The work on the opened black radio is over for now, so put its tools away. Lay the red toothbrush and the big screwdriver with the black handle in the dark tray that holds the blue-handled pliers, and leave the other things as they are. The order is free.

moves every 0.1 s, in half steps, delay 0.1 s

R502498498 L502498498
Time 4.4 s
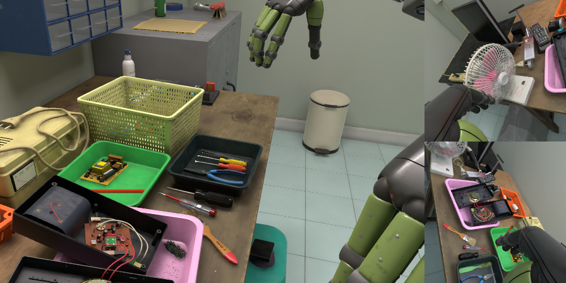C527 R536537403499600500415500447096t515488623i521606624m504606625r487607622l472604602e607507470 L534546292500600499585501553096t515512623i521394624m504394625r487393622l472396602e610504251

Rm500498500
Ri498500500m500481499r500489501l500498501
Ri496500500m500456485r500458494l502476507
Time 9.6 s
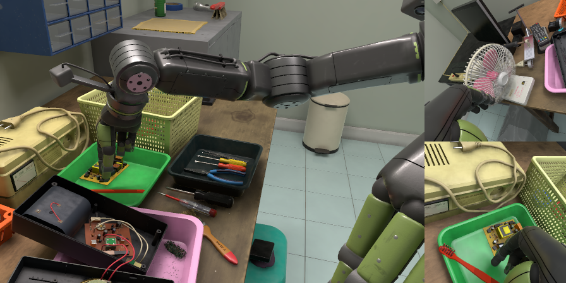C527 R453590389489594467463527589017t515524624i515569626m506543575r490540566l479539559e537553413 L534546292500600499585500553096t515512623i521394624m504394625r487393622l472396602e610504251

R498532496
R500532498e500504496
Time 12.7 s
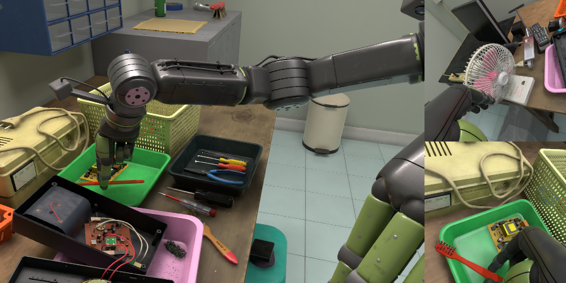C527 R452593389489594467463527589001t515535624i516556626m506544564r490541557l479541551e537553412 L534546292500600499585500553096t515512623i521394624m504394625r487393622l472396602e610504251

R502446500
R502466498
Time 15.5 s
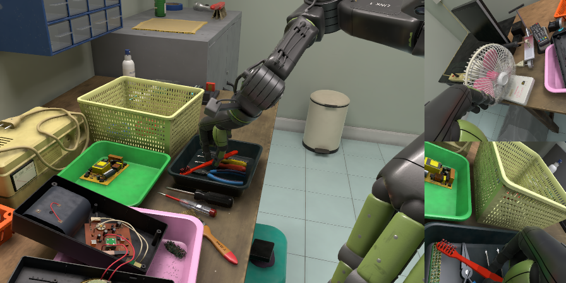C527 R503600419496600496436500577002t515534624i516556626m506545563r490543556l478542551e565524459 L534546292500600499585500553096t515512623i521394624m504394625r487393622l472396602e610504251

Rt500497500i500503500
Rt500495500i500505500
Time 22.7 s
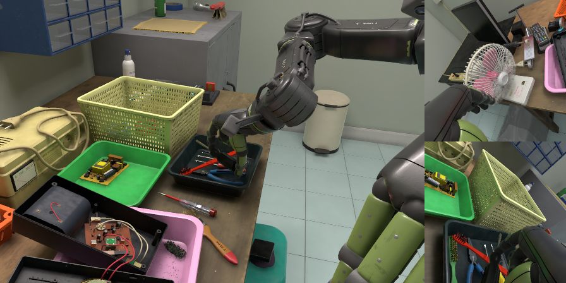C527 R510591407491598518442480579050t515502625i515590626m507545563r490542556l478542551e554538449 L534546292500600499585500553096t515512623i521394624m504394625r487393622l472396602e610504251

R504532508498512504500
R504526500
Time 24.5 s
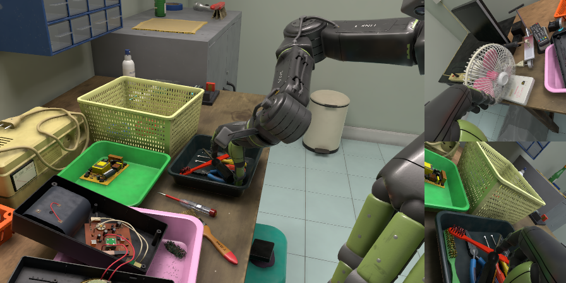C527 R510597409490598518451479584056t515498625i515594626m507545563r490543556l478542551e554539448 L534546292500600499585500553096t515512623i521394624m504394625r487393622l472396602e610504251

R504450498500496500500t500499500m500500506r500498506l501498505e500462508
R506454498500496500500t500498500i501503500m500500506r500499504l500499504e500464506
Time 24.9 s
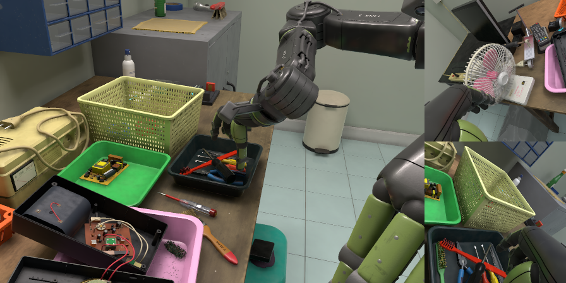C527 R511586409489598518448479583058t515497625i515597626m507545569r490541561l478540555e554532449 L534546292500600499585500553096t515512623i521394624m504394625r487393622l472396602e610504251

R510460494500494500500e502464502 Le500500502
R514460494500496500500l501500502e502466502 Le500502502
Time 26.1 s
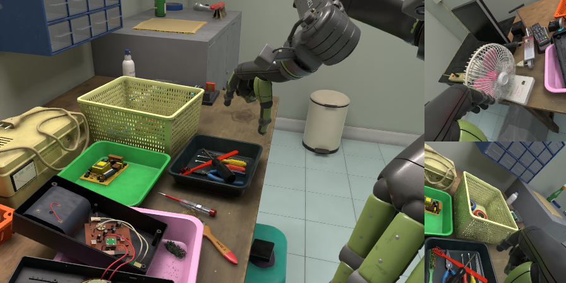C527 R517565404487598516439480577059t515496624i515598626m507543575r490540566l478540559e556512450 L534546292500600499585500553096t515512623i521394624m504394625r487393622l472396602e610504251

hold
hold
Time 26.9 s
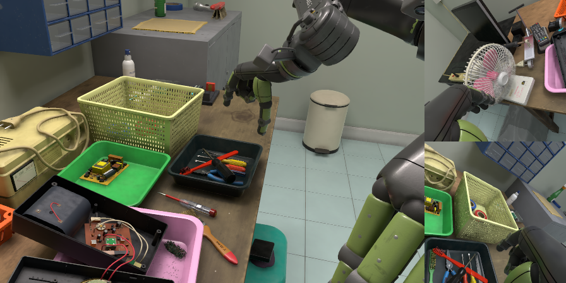C527 R517565404487598516440480577059t515496624i515598626m507543575r490540566l478540559e556512450 L534546292500600499585500553096t515512623i521394624m504394625r487393622l472396602e610504251

done
